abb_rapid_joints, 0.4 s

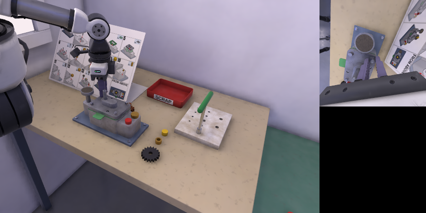R joints -78 108 99 124 79 73 -163, 623 118 102, 0 0 -100, 86 51 0, 19. Torso joints 659. Base. Camera 124 -335 517, 74 34 -58, 46 -88 7
MoveAbsJ [-77.9,108.1,98.9,123.9,79.2,72.8,-163.4], vmax, fine, tool0;
g_MoveTo 18.7;
Set_torso [658.7];
Set_base [0.0,0.0,0.0];

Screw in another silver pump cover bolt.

MoveAbsJ [-77.9,108.1,99.0,124.2,79.3,72.7,-163.6], vmax, fine, tool0;
g_MoveTo 6.7;
